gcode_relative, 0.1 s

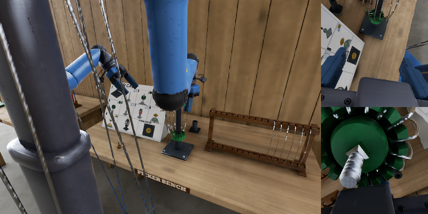R 431 -181 960, 1 0 -100, 44 90 1, 6. L 353 83 1057, 6 -67 -74, -100 -9 0, 94. Base. Camera -331 -381 1309, 84 38 -40, 40 -92 -3

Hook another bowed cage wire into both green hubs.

T1 G91 G1 X0.0 Y0.0 Z0.0 A0.0 B0.0 C0.0 S20.6
